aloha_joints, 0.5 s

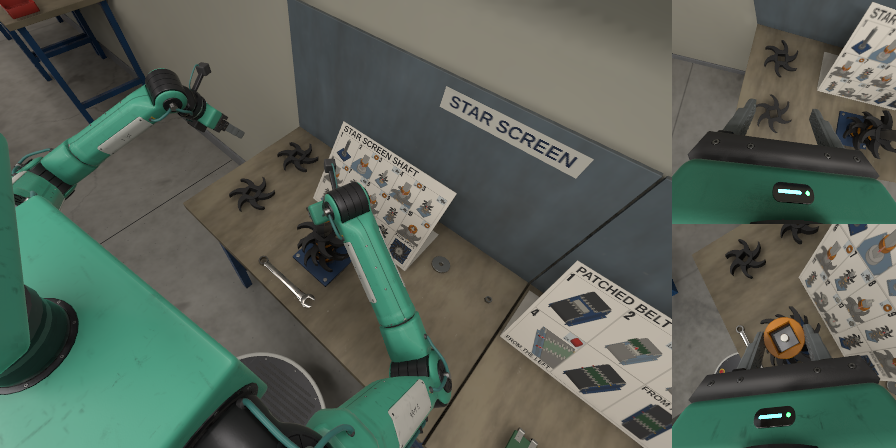R joints 39 16 -49 111 -137 85 1, 545 47 263, 28 50 -82, 88 -47 1, 56. L joints 22 57 -12 119 -128 84 26, 584 401 336, 56 -5 -82, -9 -100 0, 80. Torso joints 778. Base. Camera 147 -255 956, 46 30 -83, 57 -82 2
[0.383, 0.995, -0.207, 2.076, -2.235, 1.467, 0.452, 0.73, 0.676, 0.273, -0.849, 1.929, -2.384, 1.490, 0.015, 0.51, 0.778, 0.000, 0.000, 0.000]

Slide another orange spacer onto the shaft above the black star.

[0.382, 0.995, -0.206, 2.074, -2.234, 1.465, 0.450, 0.73, 0.657, 0.280, -0.861, 1.916, -2.398, 1.458, 0.003, 0.36, 0.778, 0.000, 0.000, 0.000]
